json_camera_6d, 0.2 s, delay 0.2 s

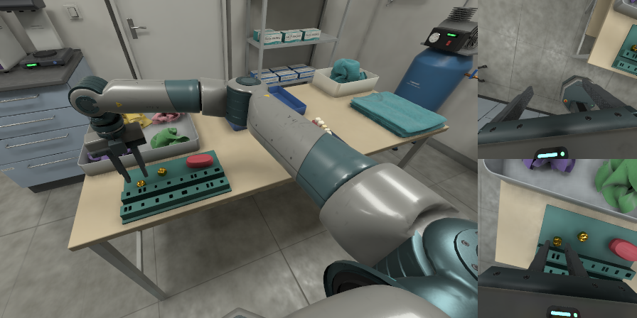R -319 50 600, -1 72 69, 88 -33 35, 39. L -551 136 221, 0 72 69, 68 -50 53, 128. Base. Head -28 44. Camera 517, 0 -72 -69
{"right": {"position": [-0.319, 0.050, 0.600], "rotation": [-0.481, -0.609, 0.631, 0.876, -0.329, 0.352], "gripper": 0.039}, "left": {"position": [-0.551, 0.136, 0.221], "rotation": [-0.731, -0.472, 0.493, 0.683, -0.504, 0.529], "gripper": 0.128}, "base": [0.000, 0.000, 0.000], "head": [-0.481, 0.764]}

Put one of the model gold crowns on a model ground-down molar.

{"right": {"position": [-0.318, 0.059, 0.607], "rotation": [-0.427, -0.628, 0.651, 0.904, -0.291, 0.312], "gripper": 0.042}, "left": {"position": [-0.551, 0.136, 0.221], "rotation": [-0.731, -0.472, 0.493, 0.683, -0.504, 0.529], "gripper": 0.128}, "base": [0.000, 0.000, 0.000], "head": [-0.480, 0.763]}
